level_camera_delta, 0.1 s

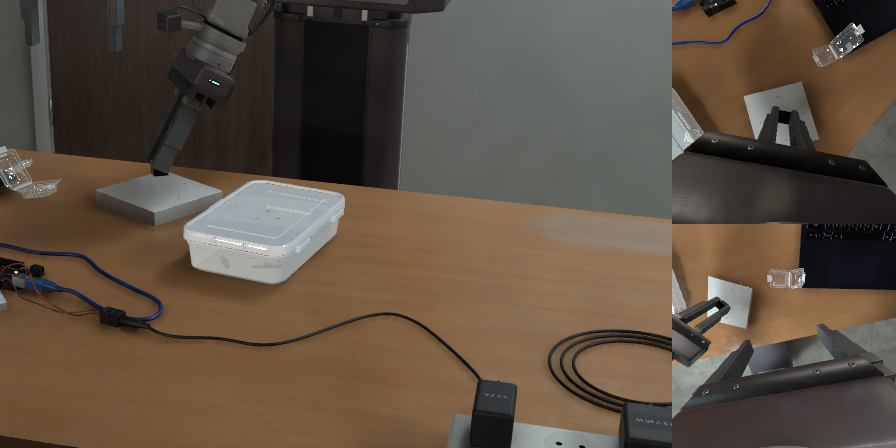R -350 322 1498, 0 100 0, -98 0 21, 110. L -217 457 1395, -43 89 -17, -37 0 93, 19. Camera 521, 1 36 93, 100 -4 0

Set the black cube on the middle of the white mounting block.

R500500500 L498517502500501501481
